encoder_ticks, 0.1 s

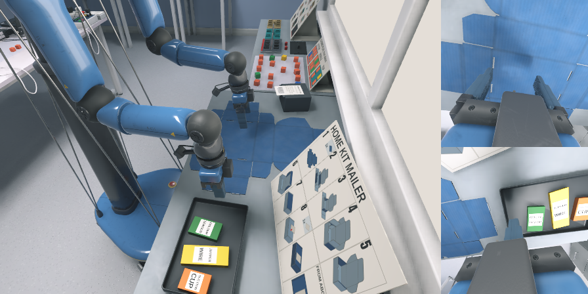R joints 14 4 96 1 -94 -14, 474 -308 104, 11 0 -99, 0 -100 0, 0. L joints -18 7 85 -3 -83 18, 494 92 67, 17 0 -99, 0 -100 0, 90. Torso joints 755. Base. Camera 584 -739 675, -17 72 -67, 98 19 -4
2206,2093,3135,2062,984,1891,0,1842,2123,3019,2015,1105,2254,90,755,0,0,2048

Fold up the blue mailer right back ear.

2117,2122,3063,2057,1049,1979,0,1851,2118,3008,2013,1124,2247,90,755,0,0,2048
